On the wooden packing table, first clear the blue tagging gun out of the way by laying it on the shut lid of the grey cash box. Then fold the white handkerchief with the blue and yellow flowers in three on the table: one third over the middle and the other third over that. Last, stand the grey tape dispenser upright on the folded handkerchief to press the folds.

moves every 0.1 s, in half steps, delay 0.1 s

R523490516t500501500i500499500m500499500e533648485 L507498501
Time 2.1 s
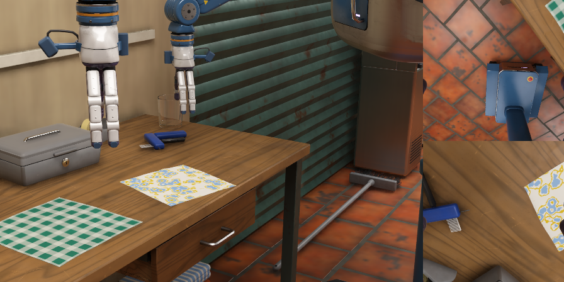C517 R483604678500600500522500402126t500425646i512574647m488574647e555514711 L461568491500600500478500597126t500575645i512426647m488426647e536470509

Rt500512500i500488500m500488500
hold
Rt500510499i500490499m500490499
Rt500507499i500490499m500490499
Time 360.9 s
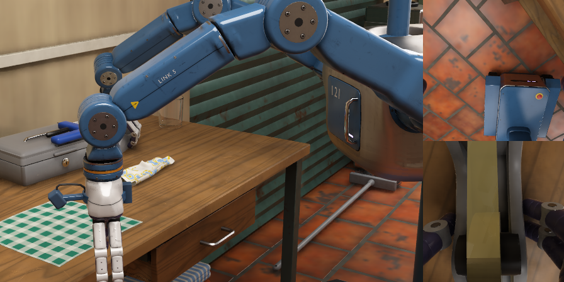C517 R439636698505591542597505478053t500461645i512531646m488532646e509542664 L461625491500600500478500597126t500575645i512426647m488426647e536528509

Rt500527493i500476493m500475493
hold
Ri500476494
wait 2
R510478502
R513460501
R526444495503502501500
R542438486503504501500
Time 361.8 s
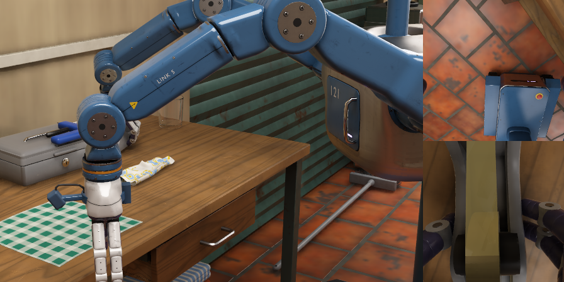C517 R439634698505591542597504478052t500462645i512530647m488531646e510539665 L460625491500600500478500597126t500575645i512426647m488426647e536528509

R560440473500508500500
R576450464500512500500
R580464454502512499500
R581474445501514497500
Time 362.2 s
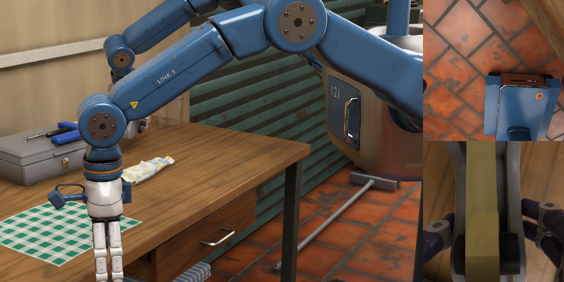C517 R451622690506591542596506473052t500462645i512530647m488531646e522525670 L461625491500600500478500597126t500575645i512426647m488426647e536528509

R576482434501514497500
R566488427499514498500
R543494415500514500500
R519498410499512498500
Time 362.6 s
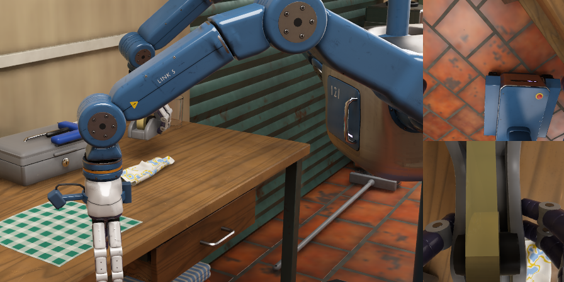C517 R463620677510591541594506465052t500462645i512530647m488531646e526518668 L461625491500600500478500597126t500575645i512426647m488426647e536528509

R502502410499510498500
R494504413500508500500
R492506427500506500500
R491508440
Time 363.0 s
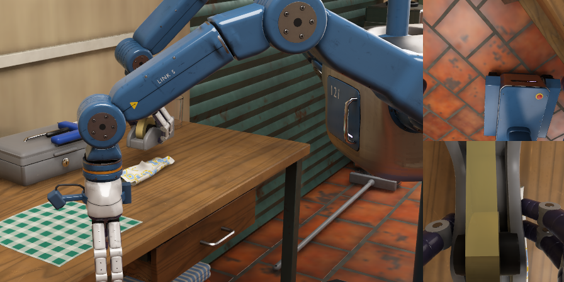C517 R463621656513590541591506458052t500462645i512530647m488531646e520514645 L460625491500600500478500597126t500575645i512426647m488426647e536528509

R493512455
R494514467
R497508484
hold
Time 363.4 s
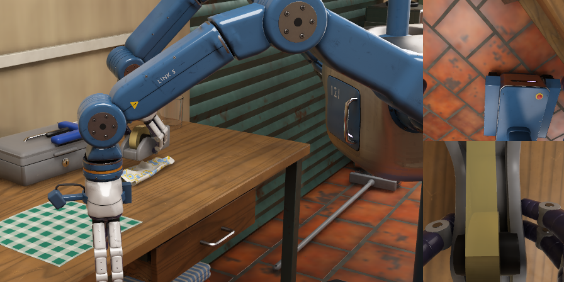C517 R461624648514590541590505457052t500462645i512530647m488531646e517516638 L461625491500600500478500597126t500575645i512426647m488426647e536528509

hold
R507494501
R506496499
R504508500
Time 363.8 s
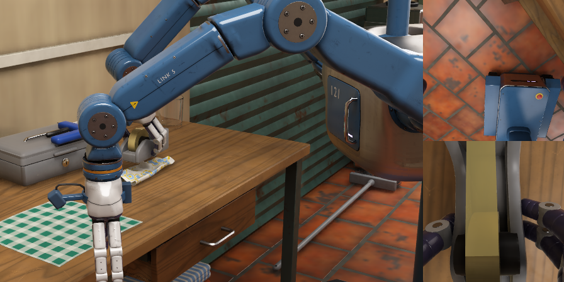C517 R461625647514590540590505457052t500462645i512530647m488531646e517517637 L461625491500600500478500597126t500575645i512426647m488426647e536528509

R506518499
R507520501
R507516501
R505512502
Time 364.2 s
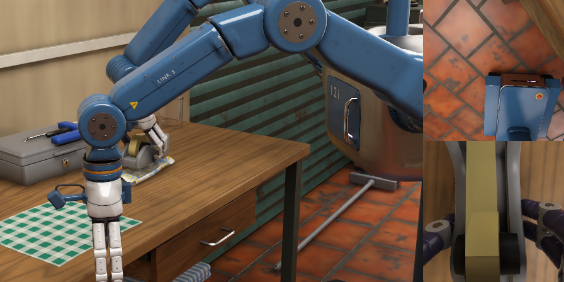C517 R461629647514590540590505457052t500462645i512530647m488531646e515519636 L460625491500600500478500597126t500575645i512426647m488426647e536528508

R505510502
R505510502
R504508500
R504508500
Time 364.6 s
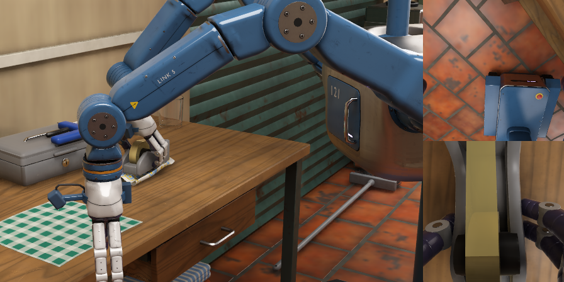C517 R461633647514590540590505457052t500462645i512530647m488531646e513521636 L460625491500600500478500597126t500575645i512426647m488426647e536528509

R505508502
hold
R503500503
hold
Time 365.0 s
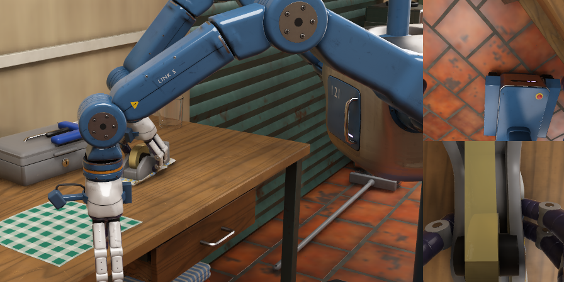C517 R461635647514590541590505457052t500461645i512530647m488530646e513522636 L461625491500600500478500597126t500575645i512426647m488426647e536528508

hold
hold
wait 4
R503500503m500477494
Rt500516498i500489498m500488498
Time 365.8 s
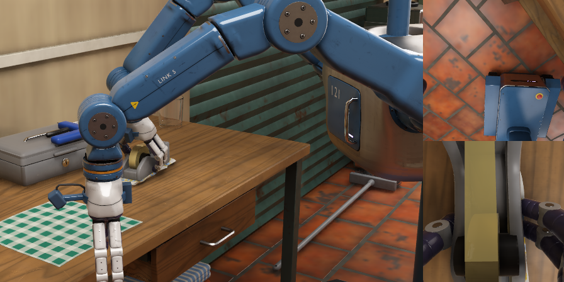C517 R461635647514590541590505457052t500461645i512530647m488531646e513523636 L461625491500600500478500597126t500575645i512426647m488426647e536528509

R503500503t500497501i500509501m500509501
Rt500486500i500521500m500521500
Rt500484500i500523499m500523499
Ri500516499
